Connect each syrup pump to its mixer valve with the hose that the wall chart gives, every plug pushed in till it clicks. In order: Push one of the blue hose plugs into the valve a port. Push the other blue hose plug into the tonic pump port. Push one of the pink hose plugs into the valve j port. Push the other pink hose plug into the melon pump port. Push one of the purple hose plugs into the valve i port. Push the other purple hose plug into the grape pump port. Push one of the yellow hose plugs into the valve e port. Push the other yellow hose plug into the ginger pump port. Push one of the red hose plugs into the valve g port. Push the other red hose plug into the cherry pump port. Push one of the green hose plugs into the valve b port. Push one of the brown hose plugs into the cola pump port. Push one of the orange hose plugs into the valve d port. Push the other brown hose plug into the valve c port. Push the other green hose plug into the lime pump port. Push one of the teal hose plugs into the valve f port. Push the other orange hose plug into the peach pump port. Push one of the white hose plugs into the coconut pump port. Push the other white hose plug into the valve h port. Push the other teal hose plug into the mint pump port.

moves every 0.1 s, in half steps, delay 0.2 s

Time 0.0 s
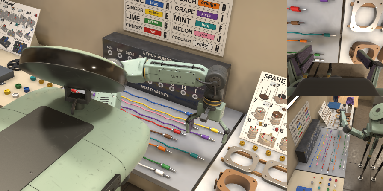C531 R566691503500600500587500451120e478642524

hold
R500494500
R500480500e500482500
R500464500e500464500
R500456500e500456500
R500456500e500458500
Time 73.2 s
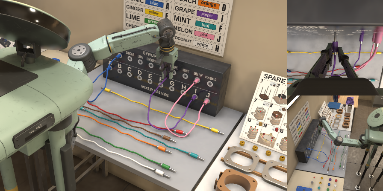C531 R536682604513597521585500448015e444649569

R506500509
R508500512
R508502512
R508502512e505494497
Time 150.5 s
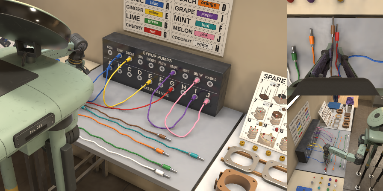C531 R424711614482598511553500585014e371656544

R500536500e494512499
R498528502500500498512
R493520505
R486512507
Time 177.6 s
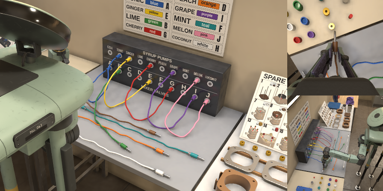C531 R405695627488598518583500556015e368653540

R535440516502538500500
R537442516502536500500
R541448519500536500500
R546454522500536500500
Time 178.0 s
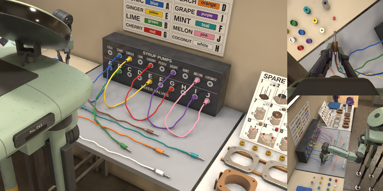C531 R413682630493597521595500531015e373648543

R554470526500536500500
R562482528502538500500e540494531
R564492528502536500500e540498531
R564494528502536500500e542504534
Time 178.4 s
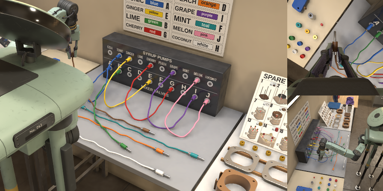C531 R424674635500598522600500503015e382647550

R565498530502536500500e546502532
R567500531500536500500
R567500531500536500500
R563506530502534498500
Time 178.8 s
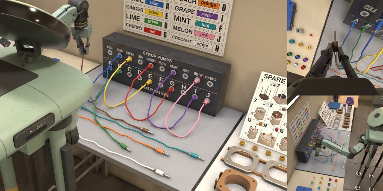C531 R438672641506597522597500475015e393647558

R560522527502532498500
R550536525502526500500
R529540516502514500500e512516511
R511534506
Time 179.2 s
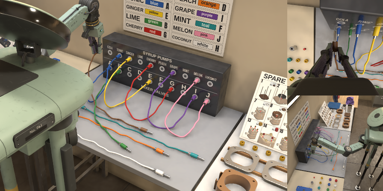C531 R452676648511597520587500451015e403651564

R500516500
R498504500
hold
hold
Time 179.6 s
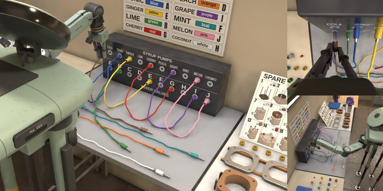C531 R455681649512597520585500448015e403653564

R500500500500502500500
hold
hold
hold
R503502503
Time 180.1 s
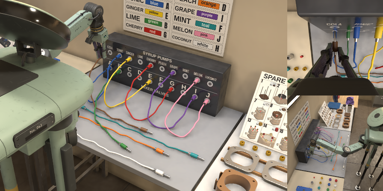C531 R455681649512597520585500447015e403653564

R505504507
R506504509
R506502509
R506500509
R506498509
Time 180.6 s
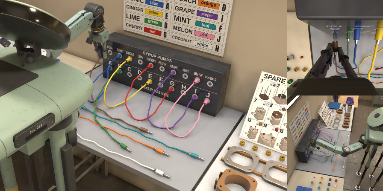C531 R456682651512597520585500447015e405653565

R506498509
R508502510
R508502510
R508502510
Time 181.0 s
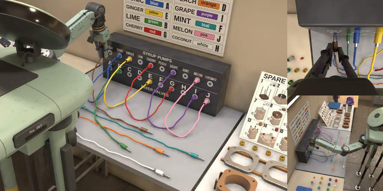C531 R457682653512597520585500447015e408653566

R508502512500500500500
R509502514
R509502514
R510502512
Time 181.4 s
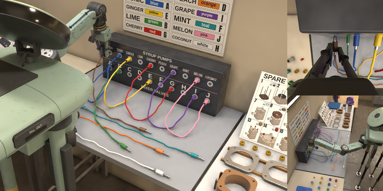C531 R458682655512597520585500448015e412653567

R511502515
R513502517
R513504517
R513504517
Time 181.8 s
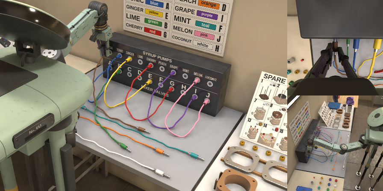C531 R459682656511598519585500448015e416653568

R511504515
R510504512
hold
hold
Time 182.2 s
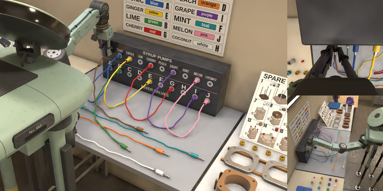C531 R460682658511598519585500448015e418653569

R505504503
R502504498502500498514
R500504498502500498513
hold
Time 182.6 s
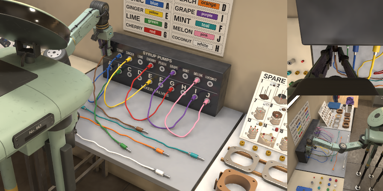C531 R460682658511597519585500448015e417653569

hold
R498496498
R499474494500502500500
R503450484500504500500e506470491
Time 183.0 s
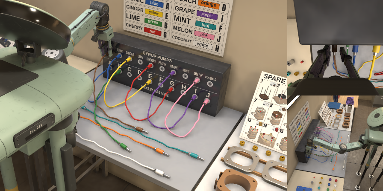C531 R460682657512597520585500448028e415653569

R518448455500514500500e483470486
R532458427500524500500e457480483
R539480412498528500500e447494482
R545494405498532500500e450502485
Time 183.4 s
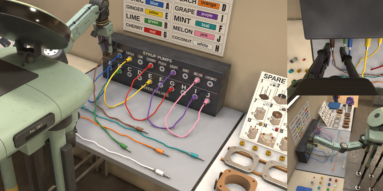C531 R462673650513597519581501442028e411648566

R547504406498532500500e458508487
R547504404498532500500e466508489
R550502402496534499500e475508493
R549502404496534499500e483504494
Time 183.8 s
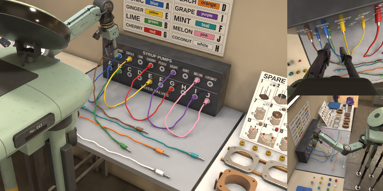C531 R472672630517597516566501425028e401649562

R548504402498534500500
R548506402498534500500
R547508404498532500500
R547512406496532499500e503508505
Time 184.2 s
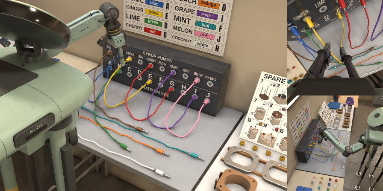C531 R482672609520597511545501411028e398650562

R541518413496530499500e505508505
R538522420498530500500e509512508
R537528424498528500500
R536530428498526500500
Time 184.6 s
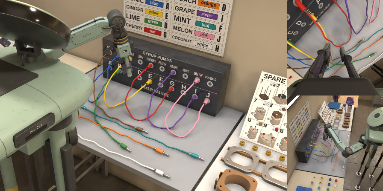C531 R492675589522597506523500403028e399652563

R536530426498526500500
R537532424498528500500e522512513
R536532428500526500500e522508511
R535532430500526500500e528512514
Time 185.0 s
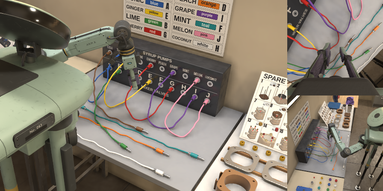C531 R500682572523597501503500400028e402656565

R535532430498526500500e532514515
R534534426498526500500e538512514
R534534426498526500500e540514515
R536530428500526500500e546508514
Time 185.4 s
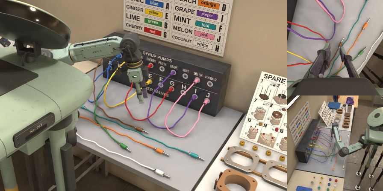C531 R507689557522597496483500401028e409658568

R536530426500528500500e554508514
R534530429498526500500e550512513
R534532429498526500500e557510510
R534532429500526500500e560508509
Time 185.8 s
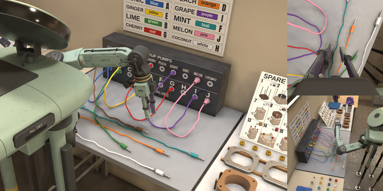C531 R515696540520598492463500407028e420660571

R533530431500524500500e560508507
R530528435498522500500e558508504
R523522450498518500500
R515514468500512498500
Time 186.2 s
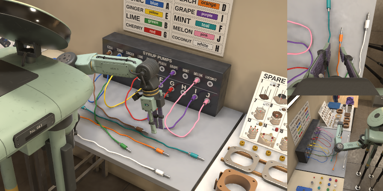C531 R522703524518598488446500416028e434661573

R508508483500506498500
hold
hold
hold
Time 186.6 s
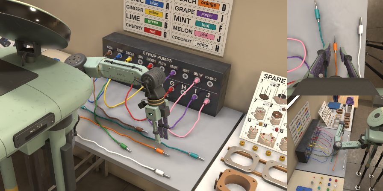C531 R525706518517598487440500420028e438662573

hold
R488484508
R476466517
R464450527
R456442534500502502500e450484495
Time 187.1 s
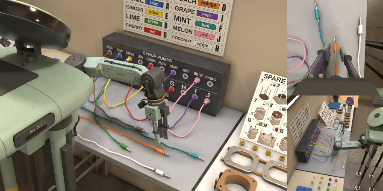C531 R523704520518598487440500420028e435662573

R458444532e452482494
R464450527
R473464521
R483478515
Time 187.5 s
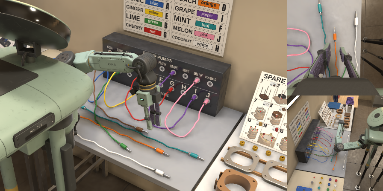C531 R515692526517598486439500420028e425659572

R491488506
R498496502
hold
hold
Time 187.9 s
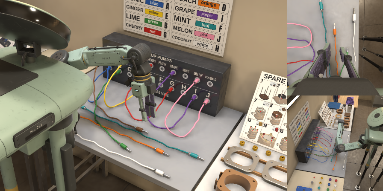C531 R511687529517598486439499421028e423658571

hold
R517520487
R538540473
R550556466e550504505
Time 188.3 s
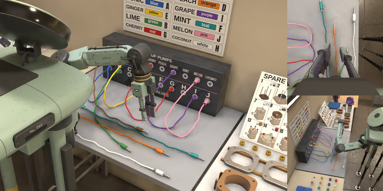C531 R513689528517598486439499421028e425659572

R549568463502500498500
R532572476
R512572490
R502570498e497530505
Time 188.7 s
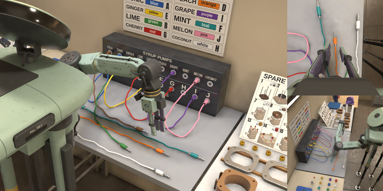C531 R522703521517598487439500421028e435661573

R502560500e493524505
R500548500
R500536500
R500526500
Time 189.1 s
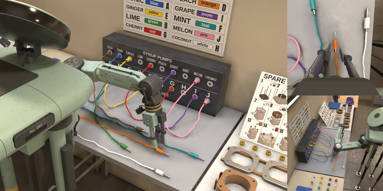C531 R523717521517598487439500421028e435667574

R500518500
R500510500
hold
hold
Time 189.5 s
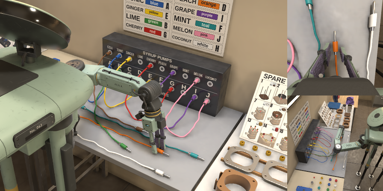C531 R523721521517598487439500421028e435670574

R500502500500500500472
hold
hold
R498502500
hold
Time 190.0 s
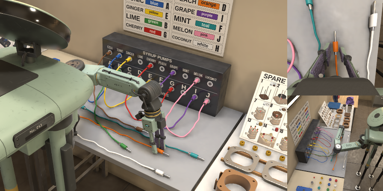C531 R523721521518598488439501421021e435670574

hold
hold
hold
hold
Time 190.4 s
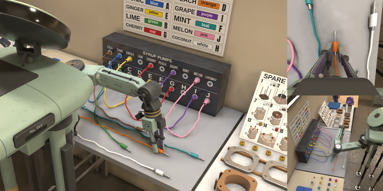C531 R523721521518598488439501421015e434670574

hold
R500472500500496502500
R499442504500490502500e499464496
R497428516500478500500e485452493
R491426531498466500500
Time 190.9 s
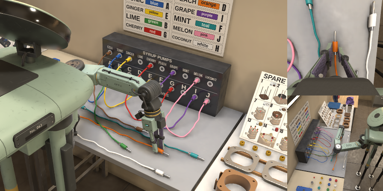C531 R523717521517598488441500419015e434666574

R484434554498462500500
R479448571500462500500
R477454581500462500500
R475452587500460500500e444474486
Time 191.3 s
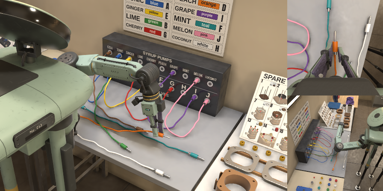C531 R520702530520598492463500407015e426659572

R473454588500460500500e450472483
R473456586502462500500e458478485
R474458584502462500500e465476484
R474456584502462500500e469474483
